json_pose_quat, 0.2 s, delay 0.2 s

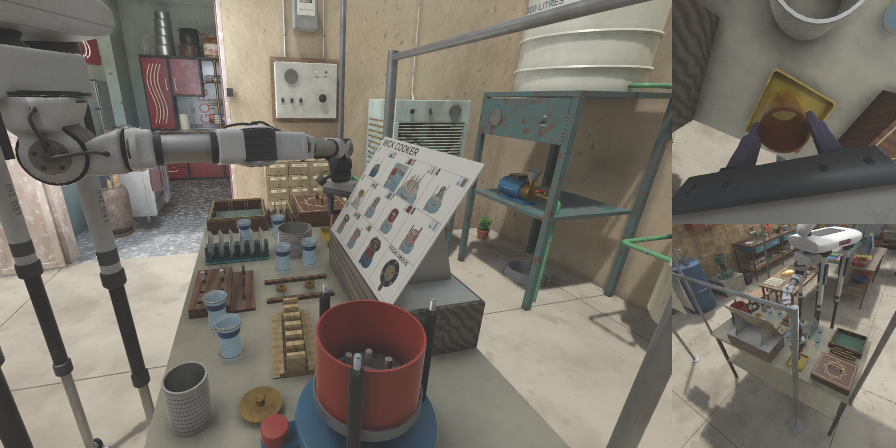R 682 534 99, 0 0 -100, -92 39 0, 60. Base. Camera 854 -536 471, -16 92 -35, 98 18 2
{"arm": {"position": [0.682, 0.534, 0.099], "rotation": [0.002, 0.551, -0.835, 0.002], "gripper": 0.060}, "base": [0.000, 0.000, 0.000]}

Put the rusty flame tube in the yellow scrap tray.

{"arm": {"position": [0.682, 0.533, 0.077], "rotation": [-0.001, 0.551, -0.835, -0.002], "gripper": 0.078}}
